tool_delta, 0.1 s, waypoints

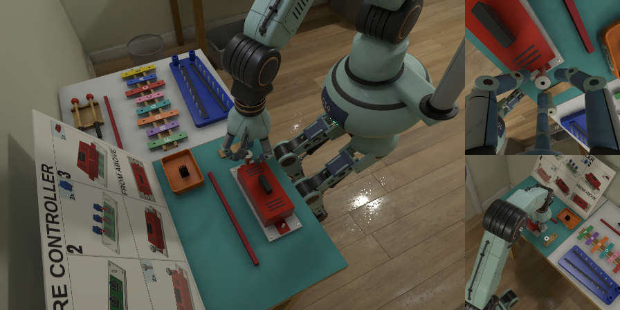R 28 547 408, 0 100 0, -76 0 65, 40, tips 0 -28 146, 24 14 146, -24 14 146. Camera 1420, -1 81 59, 100 1 0

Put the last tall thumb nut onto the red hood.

R500500495500500499499t500499500i500500500m500500500
